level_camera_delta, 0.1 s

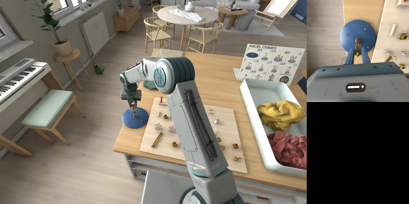R -126 655 557, 0 100 0, 100 0 -7, 21. Base. Head 10 48. Camera 784, 0 74 67, 100 0 0

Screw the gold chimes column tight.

R500500500500544500491 B500500500
